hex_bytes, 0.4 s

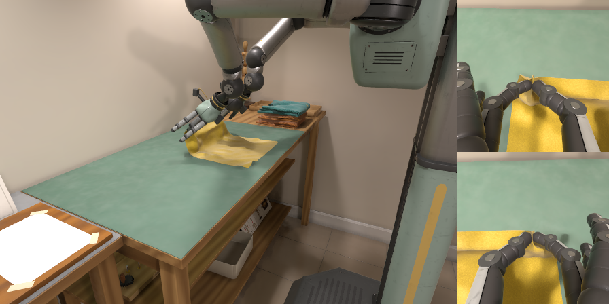R -42 298 1165, -59 71 38, 48 -7 87, 0, tips 0 -10 146, 23 79 145, 0 6 147, -23 78 145. L -137 299 998, -64 71 30, 49 7 87, 0, tips 0 8 145, 23 -88 141, 0 -8 147, -23 -78 145. Base. Camera 1207, 0 36 93, 100 1 0

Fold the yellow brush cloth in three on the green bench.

70D8127047C2A527D7FFF8008008008007F28048008008008008008007058056F381EA63839FFF800800800800800800800800800800800800800800800
